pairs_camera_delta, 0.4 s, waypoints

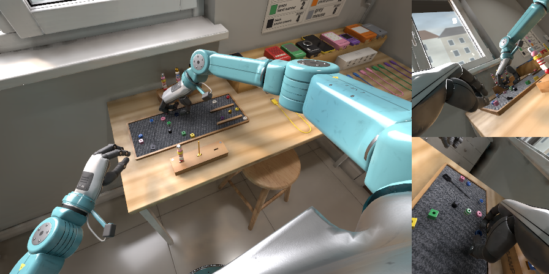R -104 -80 703, 0 59 80, -100 2 -2, 10, tips 18 29 106, 18 64 108, 6 43 74. L -223 57 544, 32 -24 92, 0 97 26, 2, tips 15 -38 124, 21 -55 125, 4 -56 125. Base. Camera 525, 0 -60 -80

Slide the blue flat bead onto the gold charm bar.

R: position x=-1 y=+2 z=+6 rotation rx=+0.2 ry=+0.0 rz=-0.1 grip=+1 thumb thumb_x=+0 thumb_y=+0 thumb_z=+0 index index_x=+0 index_y=-1 index_z=+0 middle middle_x=+0 middle_y=+0 middle_z=-1 | L: position x=+0 y=+0 z=+0 grip=-1 thumb thumb_x=+0 thumb_y=+0 thumb_z=+0 index index_x=+0 index_y=+0 index_z=+0 middle middle_x=+0 middle_y=+0 middle_z=+0 | base forward=+0 left=+0 turn_left=+0.0
